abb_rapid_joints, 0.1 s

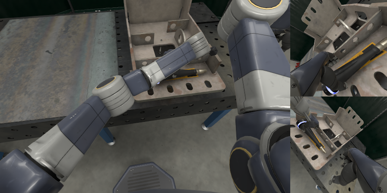R joints 17 108 89 72 -70 -107 -102, 447 -522 322, 0 0 -100, 94 34 0, 34, tips 15 13 124, 15 81 125, 7 43 74, -10 40 66, -22 39 59. L joints -38 77 -54 32 16 -86 61, 554 -217 174, 0 13 -99, -100 -2 -1, 75, tips 15 -2 124, 22 -92 125, 4 -92 126, -12 -93 122, -27 -92 108. Torso joints 643. Head -9 56. Camera 104 -14 642, 55 -8 -83, -15 -99 0
T_ROB_R: MoveAbsJ [16.6,107.8,89.3,72.3,-70.3,-106.5,-102.4], vmax, fine, tool0;
T_ROB_R: g_MoveTo 34.1;
T_ROB_R: Set_thumb [15.4,13.0,124.4];
T_ROB_R: Set_index [14.7,80.7,125.5];
T_ROB_R: Set_middle [6.7,43.4,73.9];
T_ROB_R: Set_ring [-9.8,40.1,65.8];
T_ROB_R: Set_little [-21.6,39.3,59.0];
T_ROB_L: MoveAbsJ [-38.1,77.3,-54.2,31.9,16.1,-85.6,61.4], vmax, fine, tool0;
T_ROB_L: g_MoveTo 74.6;
T_ROB_L: Set_thumb [15.3,-2.0,124.3];
T_ROB_L: Set_index [21.5,-91.5,125.4];
T_ROB_L: Set_middle [3.9,-91.6,125.5];
T_ROB_L: Set_ring [-12.4,-92.9,121.9];
T_ROB_L: Set_little [-27.0,-92.0,108.2];
Set_torso [643.2];
Set_head [-8.8,56.3];

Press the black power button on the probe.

T_ROB_R: g_MoveTo 34.0;
T_ROB_R: Set_thumb [15.8,13.7,124.3];
T_ROB_R: Set_index [14.7,80.5,125.5];
T_ROB_R: Set_middle [6.7,43.4,74.0];
T_ROB_R: Set_ring [-9.8,40.0,65.8];
T_ROB_R: Set_little [-21.4,39.3,58.8];
T_ROB_L: MoveAbsJ [-34.0,75.9,-53.8,40.2,16.7,-86.8,58.3], vmax, fine, tool0;
T_ROB_L: Set_thumb [15.4,-2.1,124.3];
T_ROB_L: Set_index [21.5,-92.5,125.2];
T_ROB_L: Set_middle [3.9,-91.4,125.5];
T_ROB_L: Set_ring [-12.5,-92.9,122.0];
T_ROB_L: Set_little [-27.0,-93.4,107.3];
